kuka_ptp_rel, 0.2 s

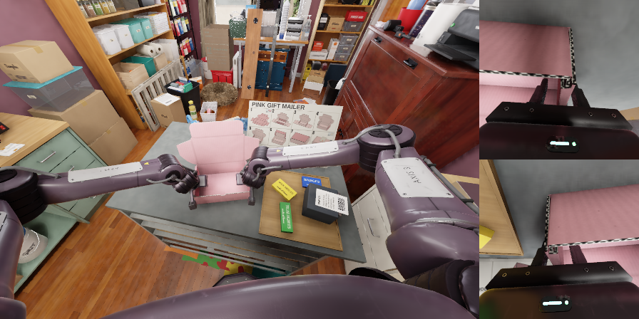R joints 82 32 -111 99 -53 -40 154, 540 -110 26, 52 -3 -85, 5 100 0, 39. L joints 81 35 -109 98 -47 -37 140, 556 116 27, 52 -3 -85, 6 100 0, 45. Torso joints 788. Base. Head -9 49. Camera 133 -12 646, 65 -10 -75, -15 -99 0

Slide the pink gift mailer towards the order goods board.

R: PTP_REL {A1 -0.04, A2 0.00, A3 0.09, A4 0.03, A5 -0.16, A6 -0.06, A7 0.26}
R: GRIP(50.4)
L: PTP_REL {A1 -0.04, A2 0.14, A3 -0.01, A4 0.05, A5 0.23, A6 0.15, A7 -0.20}
L: GRIP(51.3)
